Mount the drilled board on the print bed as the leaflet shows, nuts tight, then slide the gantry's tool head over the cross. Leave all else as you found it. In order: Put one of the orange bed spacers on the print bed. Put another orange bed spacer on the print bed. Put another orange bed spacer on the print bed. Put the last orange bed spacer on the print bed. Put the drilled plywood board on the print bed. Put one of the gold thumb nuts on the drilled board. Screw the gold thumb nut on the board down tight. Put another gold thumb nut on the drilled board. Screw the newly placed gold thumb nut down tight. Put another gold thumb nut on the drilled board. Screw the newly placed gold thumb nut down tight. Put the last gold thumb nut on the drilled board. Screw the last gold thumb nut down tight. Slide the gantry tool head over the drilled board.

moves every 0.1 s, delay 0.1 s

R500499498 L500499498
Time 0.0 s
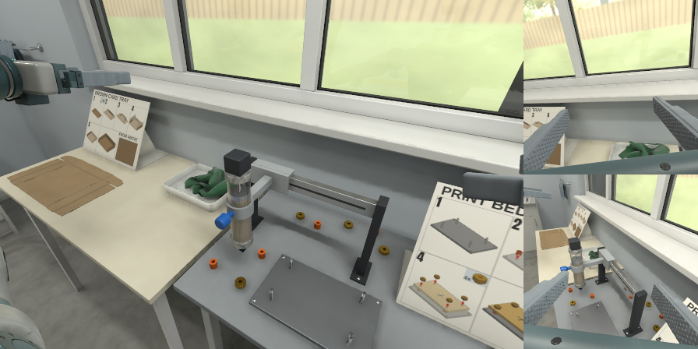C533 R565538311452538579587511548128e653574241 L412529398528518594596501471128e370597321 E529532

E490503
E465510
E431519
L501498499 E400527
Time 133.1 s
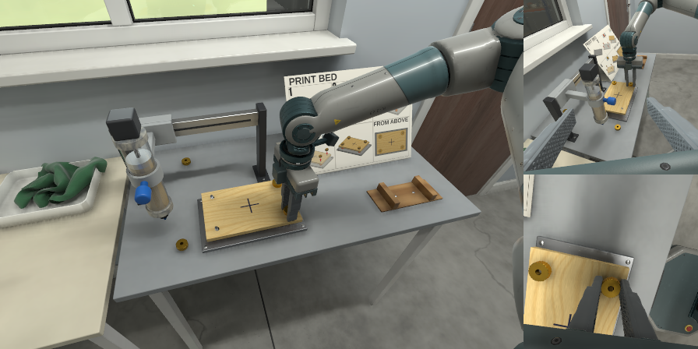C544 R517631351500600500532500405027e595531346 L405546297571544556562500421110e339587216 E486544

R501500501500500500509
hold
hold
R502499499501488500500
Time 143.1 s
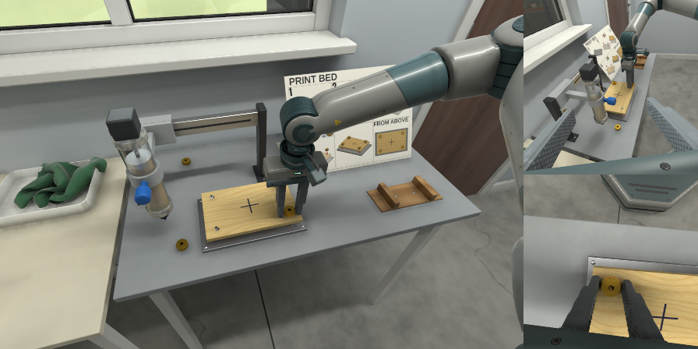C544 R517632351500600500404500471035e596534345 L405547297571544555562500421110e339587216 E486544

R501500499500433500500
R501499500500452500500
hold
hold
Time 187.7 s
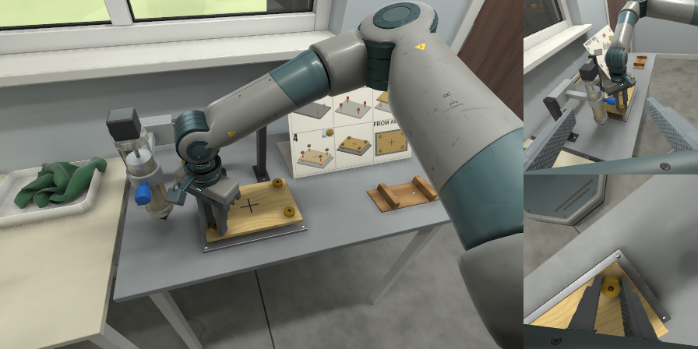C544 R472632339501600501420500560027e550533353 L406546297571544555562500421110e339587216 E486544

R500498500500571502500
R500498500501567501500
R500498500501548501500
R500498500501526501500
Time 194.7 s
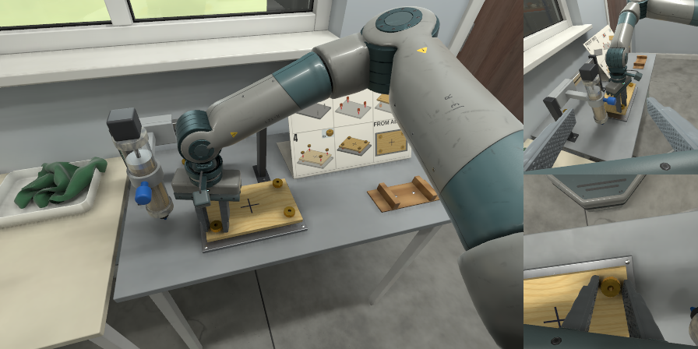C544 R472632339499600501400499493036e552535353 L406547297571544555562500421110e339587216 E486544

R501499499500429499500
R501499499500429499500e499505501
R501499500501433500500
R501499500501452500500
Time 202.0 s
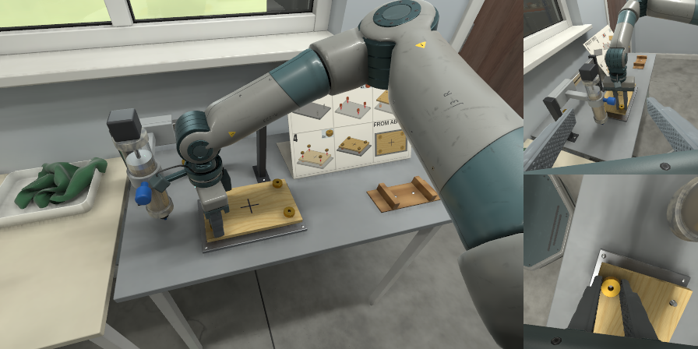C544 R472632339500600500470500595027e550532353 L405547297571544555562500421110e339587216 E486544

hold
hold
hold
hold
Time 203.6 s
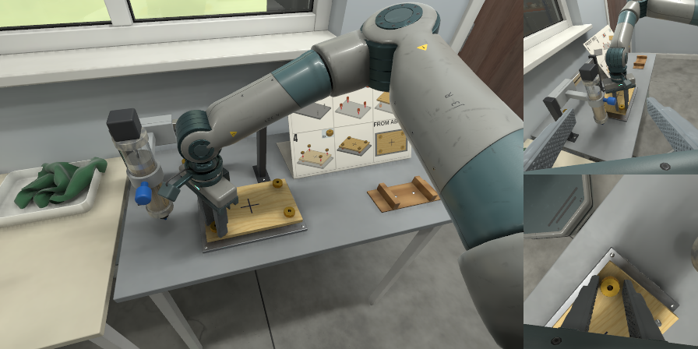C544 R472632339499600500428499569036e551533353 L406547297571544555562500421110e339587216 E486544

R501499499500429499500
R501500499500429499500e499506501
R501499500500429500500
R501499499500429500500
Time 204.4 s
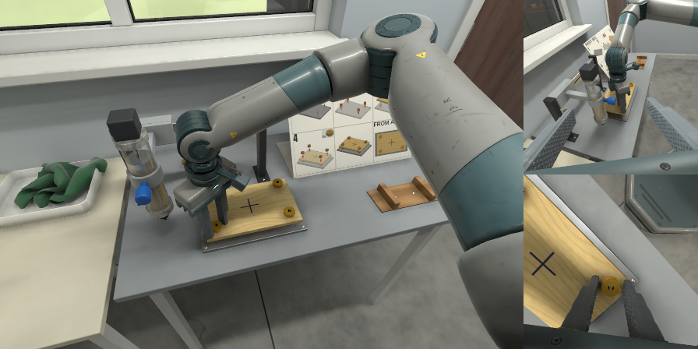C544 R472632339500600500446500416036e552537354 L406547297571544555562500421110e339587216 E486544

hold
R501499499500491500500
R501499500500498500464
hold
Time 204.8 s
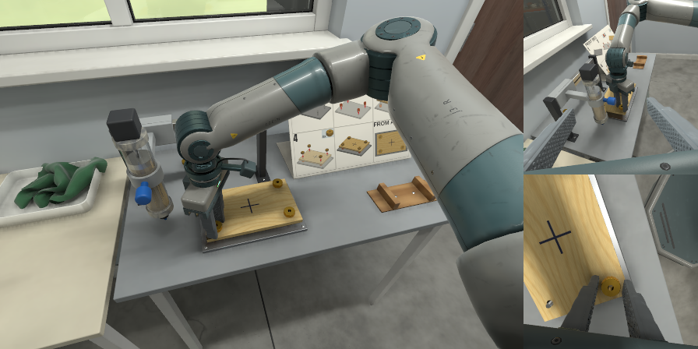C544 R472632339500600501476500403036e552538354 L406547297571544555562500421110e339587216 E486544

hold
hold
R501500500500504500500
R501500500500523500500e496496499
R501500500500546500500
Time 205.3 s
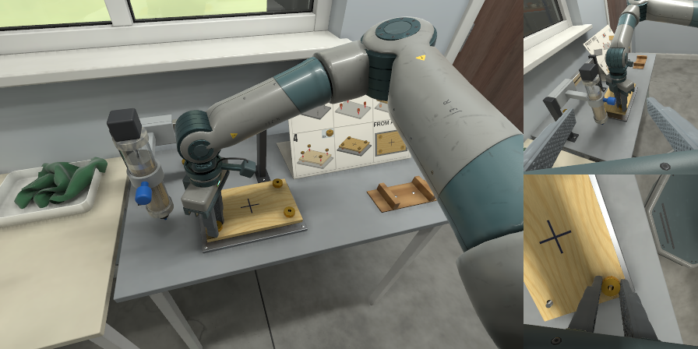C544 R472632339500600500475500403027e552538354 L406547297571544555562500421110e339587216 E486544

R501500500500563500500
R501499500500569500500
R501499499500571501500e497495499
R501499499500571501500
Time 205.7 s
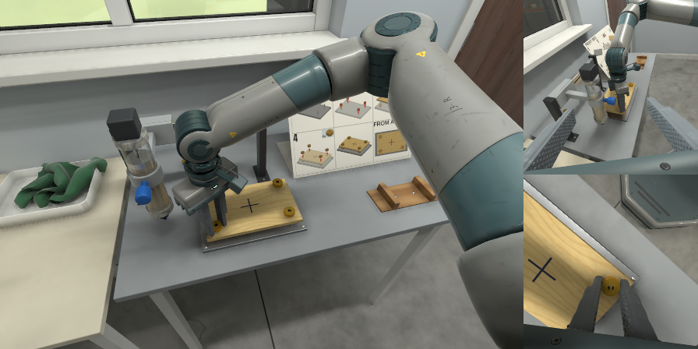C544 R472631340500600501424500435027e551536354 L406546297571544555562500421110e339587216 E486544

R501499499500571501500
R501499499500571501500e498496499
R501499499500571501500
R500499499500571501500
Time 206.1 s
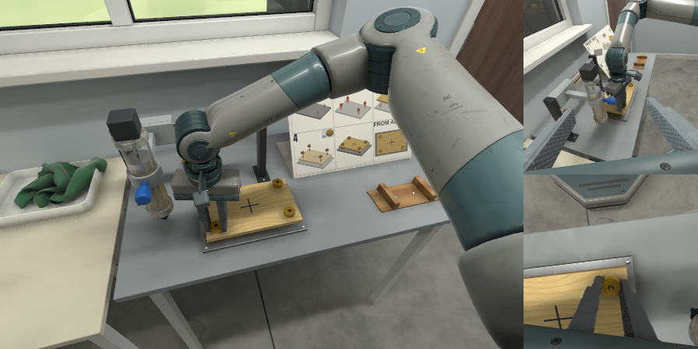C544 R472632339500600501401500513027e551534353 L406547297571544555562500421110e339587216 E486544

R500499499500571501500e498495499
R500499499500571501500
R500499499500571501500
R500499500500567501500e498494499
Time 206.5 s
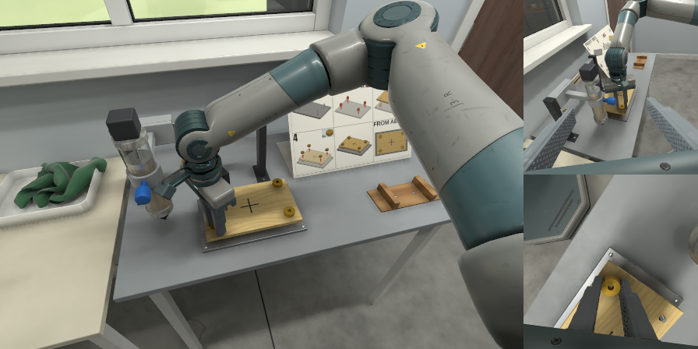C544 R472631339501600500443500582027e550532353 L405546297571544555562500421110e339587216 E486544

R500499500501548501500
hold
R499499500501509501500
hold
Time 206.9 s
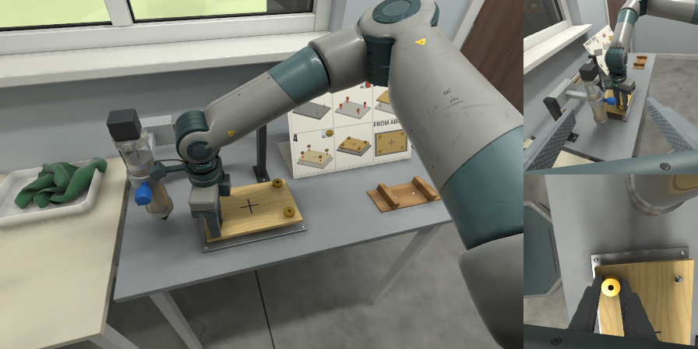C544 R472632339501600500500500600027e549531352 L405547297571544555562500421110e339587216 E486544

hold
hold
R499499500501499501510
R499499500501499501509
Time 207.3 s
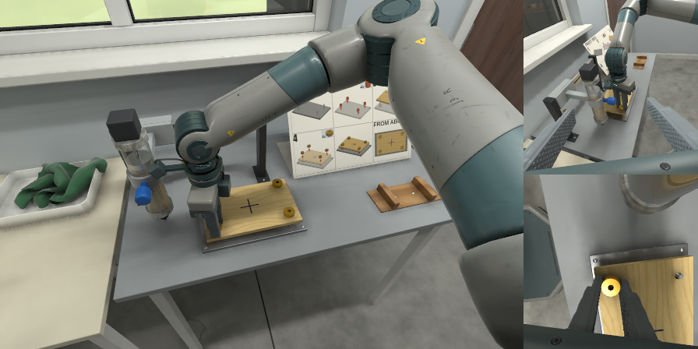C544 R472632339501600500503500600027e549531352 L405547297571544555562500421110e339587216 E486544

R501499500
hold
R502499500500488501500
R502499499500466500500
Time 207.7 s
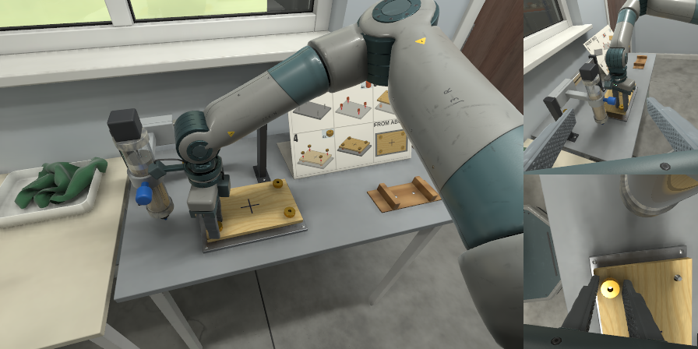C544 R472632339500600501502499600036e549531352 L406547297571544555562500421110e339587216 E486544

R501500499500445500500
R501499499500433500500e500507501
R501499499500430500500
R501499499500429500500
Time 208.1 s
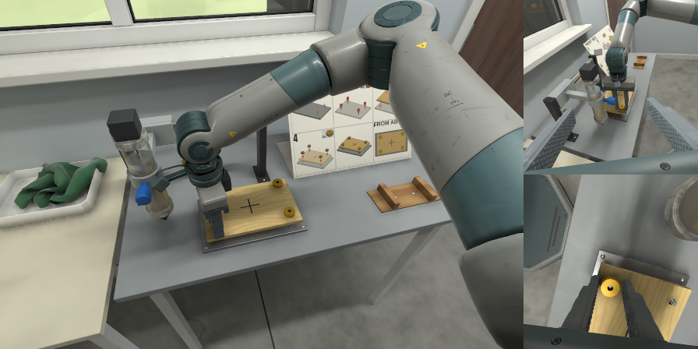C544 R472632339500600500453499588036e550533353 L406547297571544555562500421110e339587216 E486544

R501499499501429500500
R501500500501429500500e500506501
R501499500501429500500
R501499500500429499500
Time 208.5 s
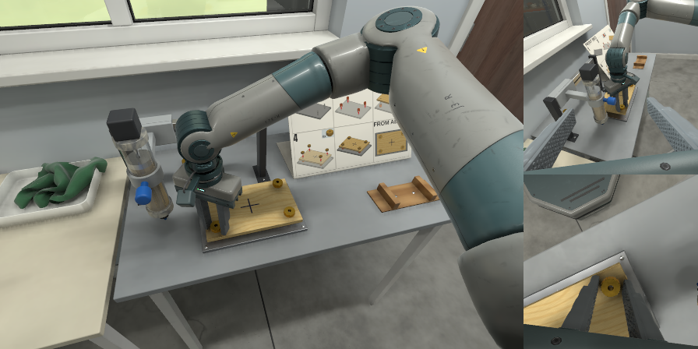C544 R472632339500600500406499534036e551535353 L406547297571544555562500421110e339587216 E486544

R501499499500429499500e499505501
R501500499500429499500
R501500499500429500500
R501500499501429500500e501506501
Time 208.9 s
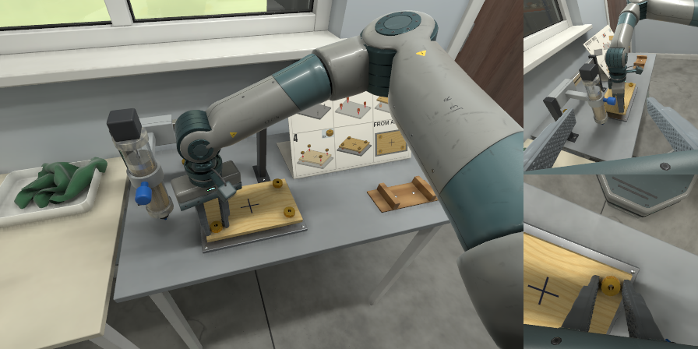C544 R472632339500600500412500453036e552536353 L406547297571544555562500421110e339587216 E486544

R501499500501442500500
R501498499501464500500
R501498499500484500500
R501499499
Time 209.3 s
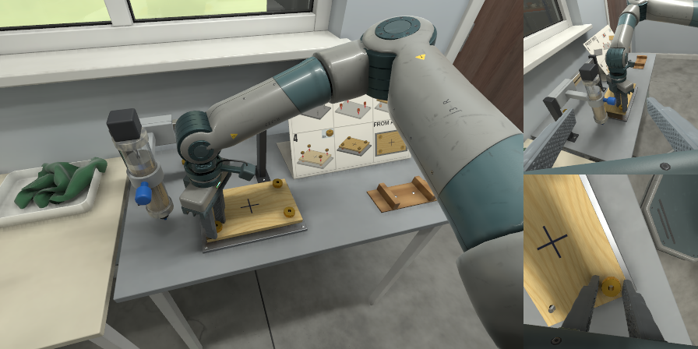C544 R472632339500600501472501404036e552538354 L406547297571544555562500421110e339587216 E486544

R501499500500499500464
hold
hold
hold
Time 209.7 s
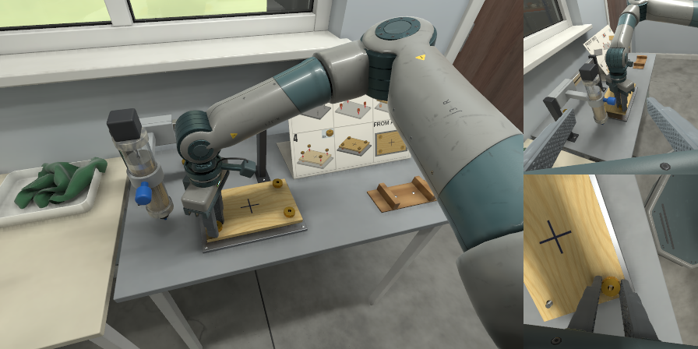C544 R472632339500600500476500403027e552538354 L406547297571544555562500421110e339587216 E486544

R501499500500513500500
R501499500500535500500e497496499
R501499500500555500500
R501499500500567500500
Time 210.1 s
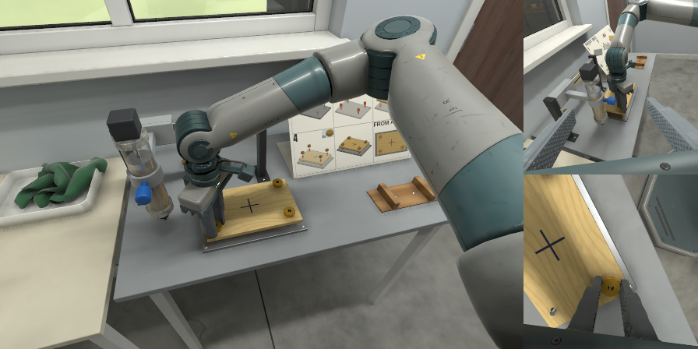C544 R472632339500600500456500410027e552537354 L406547297571544555562500421110e339587216 E486544

R501499500500571500500
R501499500500571501500e497495499
R501499499500571501500
R501499499500571501500
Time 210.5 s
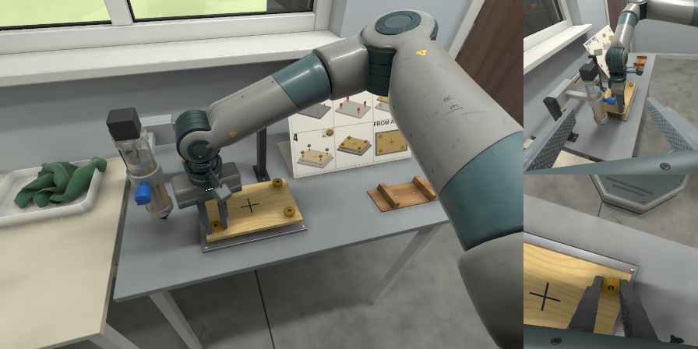C544 R472631339500600500404500471027e551536353 L405546297571544555562500421110e339587216 E486544

R501499499500571501500
R500499499500571501500e497495499
R500499499500571501500
R500499499500571501500
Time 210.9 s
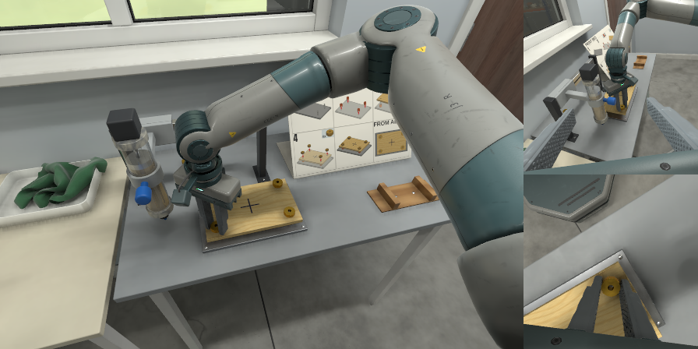C544 R472632339500600500414500551027e551534353 L406547297571544555562500421110e339587216 E486544

R500499500500571501500e498495499
R500499500500571501500
R500499500500559501500
R500499500501537501500
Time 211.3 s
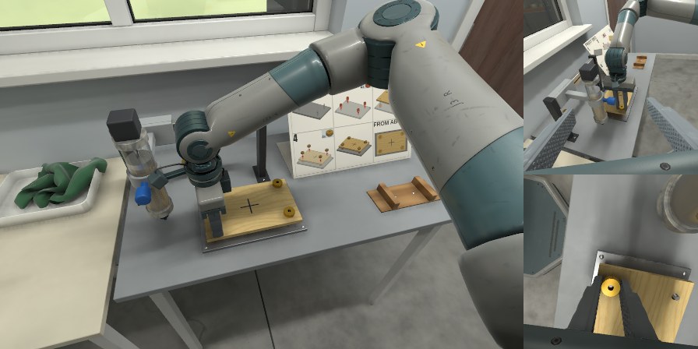C544 R472632339500600500480500598027e550532353 L405547297571544555562500421110e339587216 E486544

hold
hold
hold
hold
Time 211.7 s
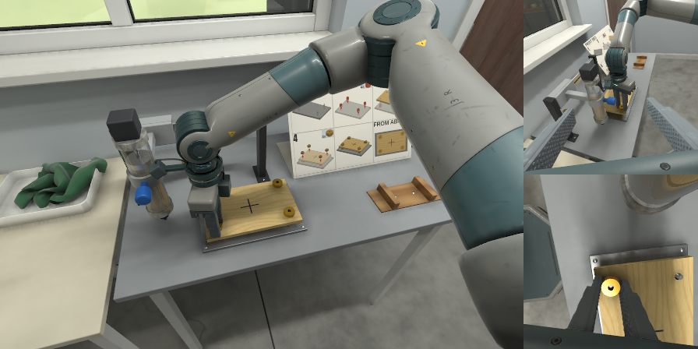C544 R472632339500600500503500600027e550532353 L405547297571544555562500421110e339587216 E486544

R500499500501500501510
R500499500500499501509
hold
R501499499500499500500
R501499499501496500500
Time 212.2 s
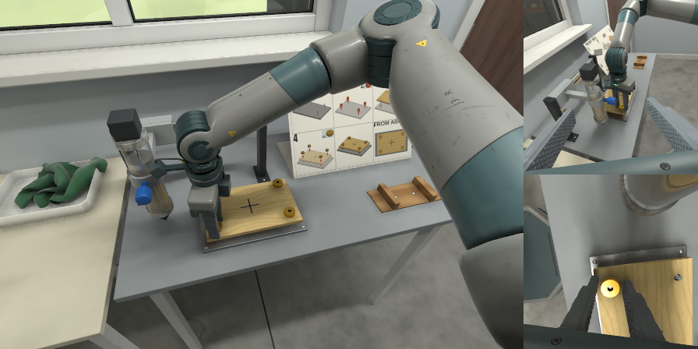C544 R472632339500600500502500600037e550532353 L405547297571544555562500421110e339587216 E486544

R501499499501477500500e499500500
R501499500500455500500
R501499500500438500500
R501499500500431500500e500506501
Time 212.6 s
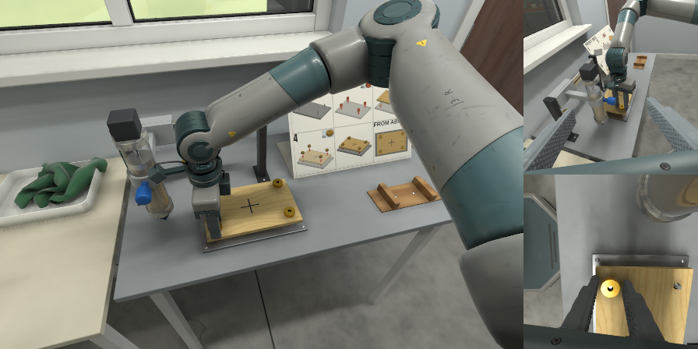C544 R472632339500600501480499598036e550532353 L406547297571544555562500421110e339587216 E486544

R501499499500429500500
R501499499501429500500
R501500499501429500500
R502500499501429500500e500506501
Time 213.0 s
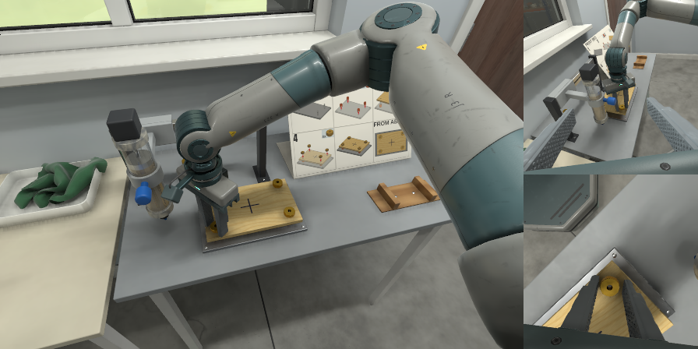C544 R472632339500600500415499553036e551534353 L406547297571544555562500421110e339587216 E486544

R501499499500429499500
R501499499500429499500
R501499499500429499500
R501500500500429500500e502505501
